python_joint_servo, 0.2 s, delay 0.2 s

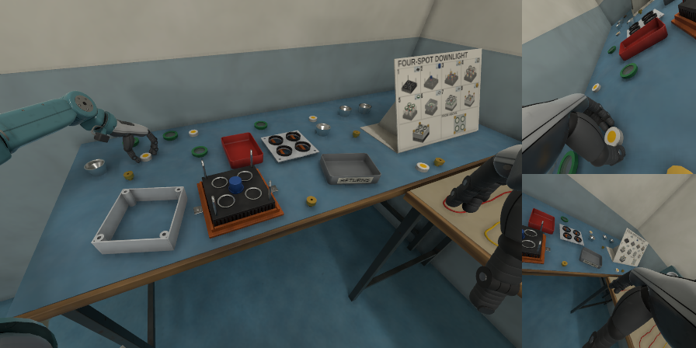R joints 119 28 -62 133 86 -115 99, 399 -93 250, 0 0 -100, 100 0 0, 96, tips 15 -12 123, 21 106 124, 4 106 125. L joints 88 79 -82 56 116 -51 -41, 533 641 18, 0 0 -100, -99 13 0, 39, tips 15 -20 124, 21 -74 125, 4 -74 125. Torso joints 179. Base. Camera 200 39 439, 67 35 -66, 46 -89 0
right.servo_j([2.079, 0.496, -1.086, 2.323, 1.506, -2.011, 1.729])
right.gripper.move(0.096)
right.move_thumb(0.015, -0.012, 0.123)
right.move_index(0.021, 0.106, 0.124)
right.move_middle(0.004, 0.106, 0.125)
left.servo_j([1.527, 1.381, -1.427, 0.971, 2.019, -0.890, -0.723])
left.gripper.move(0.039)
left.move_thumb(0.015, -0.020, 0.124)
left.move_index(0.021, -0.074, 0.125)
left.move_middle(0.004, -0.074, 0.125)
torso.move(0.179)
base.move(0.000, 0.000, 0.000)

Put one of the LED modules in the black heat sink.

left.servo_j([1.523, 1.379, -1.427, 0.970, 2.023, -0.886, -0.726])
left.gripper.move(0.022)
left.move_thumb(0.016, -0.032, 0.123)
left.move_index(0.021, -0.065, 0.124)
left.move_middle(0.004, -0.067, 0.124)
